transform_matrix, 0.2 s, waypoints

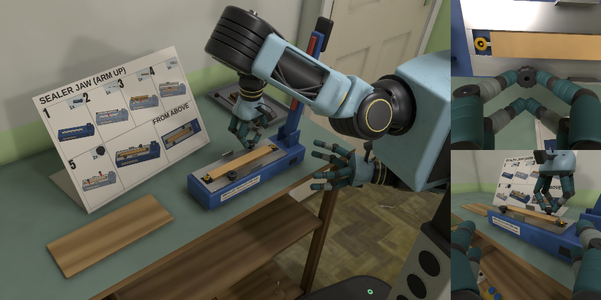R 206 196 92, 56 83 -2, 83 -56 1, 112, tips 19 -66 131, 19 66 131, -19 66 131, -19 -66 131. L 377 312 87, 0 0 -100, -28 96 0, 18, tips 18 18 130, 19 -16 130, -19 -6 127, -19 5 127. Base. Camera -430 750 757, 71 -33 -62, -39 -92 4
right matrix: 0.004 0.831 0.557 0.206 0.016 -0.557 0.830 0.196 1.000 0.006 -0.016 0.092; gripper: 0.112; thumb: 0.019 -0.066 0.131; index: 0.019 0.066 0.131; middle: -0.019 0.066 0.131; ring: -0.019 -0.066 0.131
left matrix: -0.959 -0.284 -0.002 0.377 -0.284 0.959 -0.001 0.312 0.002 0.000 -1.000 0.087; gripper: 0.018; thumb: 0.018 0.018 0.130; index: 0.019 -0.016 0.130; middle: -0.019 -0.006 0.127; ring: -0.019 0.005 0.127
base: 0.000 0.000 0.000

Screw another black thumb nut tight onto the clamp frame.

right matrix: 0.002 0.831 0.557 0.206 0.016 -0.557 0.831 0.196 1.000 0.007 -0.015 0.092
left matrix: -1.000 -0.018 -0.003 0.377 -0.018 1.000 -0.001 0.307 0.003 -0.001 -1.000 0.087; gripper: 0.004; thumb: 0.018 0.004 0.125; index: 0.019 0.006 0.120; middle: -0.019 0.005 0.122; ring: -0.019 -0.005 0.122
